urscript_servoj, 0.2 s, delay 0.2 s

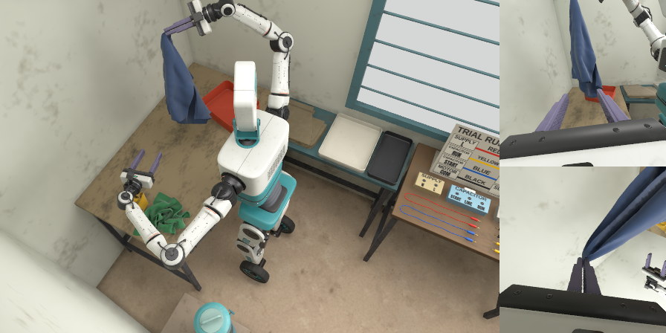R joints -18 137 66 74 140 -55 131, 510 -156 1586, 73 63 -26, -60 42 -68, 4. L joints 80 86 -72 108 -16 56 -73, 443 213 1226, 26 -95 -17, -96 -27 -1, 70. Torso joints 405. Base. Camera -423 773 2596, 28 -44 -85, -88 -48 -4
servoj([-0.3168, 2.3926, 1.1480, 1.2982, 2.4365, -0.9534, 2.2921]) # right
rq_move(247) # right
servoj([1.3958, 1.4980, -1.2504, 1.8772, -0.2845, 0.9710, -1.2772]) # left
rq_move(115) # left
set_torso([0.405])
set_base([0.000, 0.000, 0.0000])

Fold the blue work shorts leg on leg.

servoj([-0.3155, 2.3912, 1.1477, 1.3013, 2.4350, -0.9492, 2.2939]) # right
rq_move(255) # right
servoj([1.3955, 1.4988, -1.2506, 1.8775, -0.2836, 0.9712, -1.2784]) # left
set_base([0.000, 0.000, 0.0003])
